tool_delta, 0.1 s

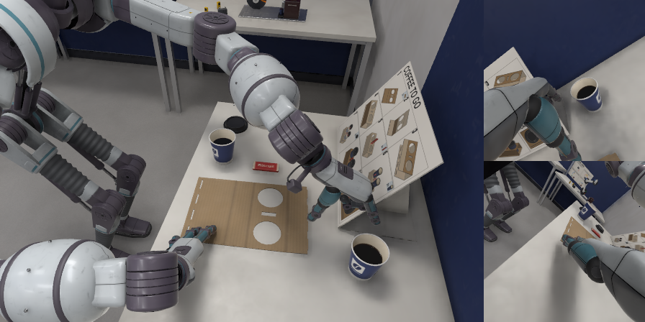R -108 733 370, 14 99 -3, 19 1 98, 35, tips 72 128 92, 38 177 119, 6 190 125. L 239 639 479, 9 100 -1, -98 9 15, 85, tips 21 14 152, 21 -129 153, 9 -54 92. Camera 1521, 0 69 72, 100 0 0

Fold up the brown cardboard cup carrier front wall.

R500499506506501500485t500500500i500499501m499491510 L502499533503501500501t500500500i500499500m500500500
